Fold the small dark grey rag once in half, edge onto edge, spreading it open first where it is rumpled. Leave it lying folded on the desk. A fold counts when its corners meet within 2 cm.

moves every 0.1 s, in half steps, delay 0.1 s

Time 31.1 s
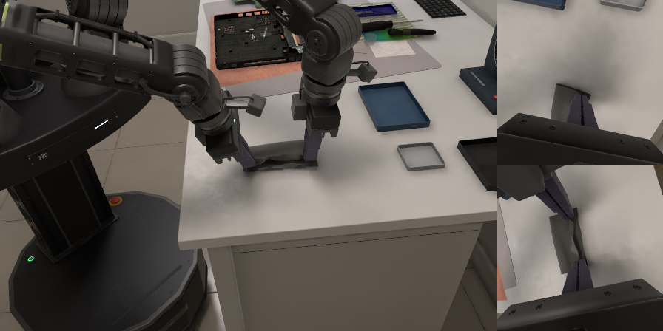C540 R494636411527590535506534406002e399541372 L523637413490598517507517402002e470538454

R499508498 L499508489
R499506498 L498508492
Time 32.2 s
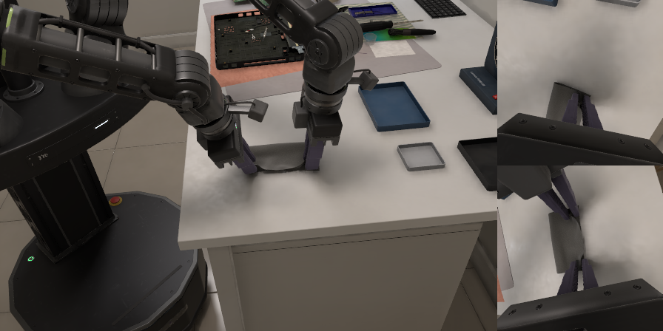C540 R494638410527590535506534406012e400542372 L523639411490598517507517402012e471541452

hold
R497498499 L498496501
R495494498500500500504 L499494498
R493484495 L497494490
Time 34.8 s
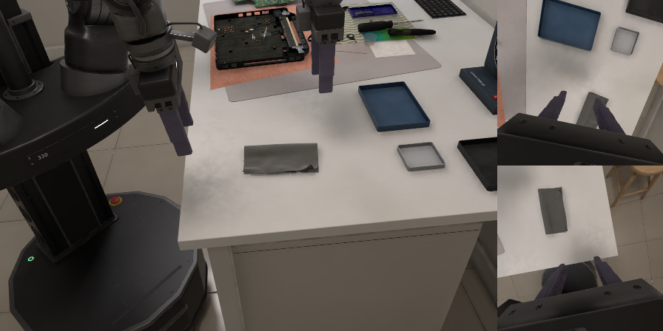C540 R469608396508599511506510401060e382521378 L531609434501600500507500400059e461518478

hold
hold
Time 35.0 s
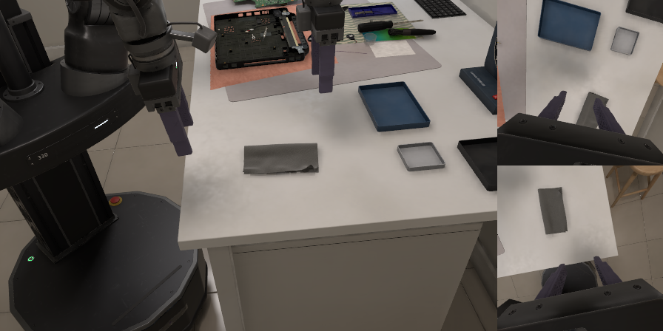C540 R469608396508599511506510401060e382521378 L531609434501600500507500400059e461518478

done
